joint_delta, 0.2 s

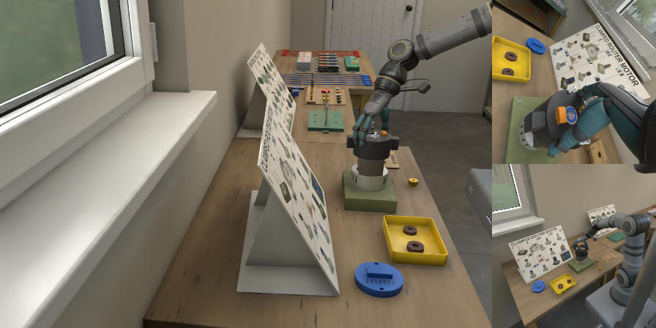R joints 15 2 0 117 43 50 -86, 447 3 167, 0 0 -100, 69 72 0, 81, tips 12 -13 102, 19 86 104, 4 86 104. Torso joints 574. Base. Camera 572 1120 575, 16 -90 -40, -99 -17 -1

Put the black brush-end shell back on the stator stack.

R500493500495495509509500t500499500i500500500m500501500 B500500500
